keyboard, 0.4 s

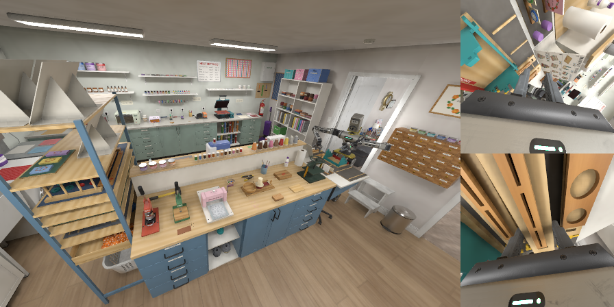R 1493 1135 2213, 28 95 14, -43 0 90, 56. L 1563 910 1848, -60 71 36, -71 -69 15, 30. Base. Camera 1199, 2 49 87, 100 -5 0

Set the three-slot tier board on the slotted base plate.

R> d28 r78 s23 i1 q21 j2 x10
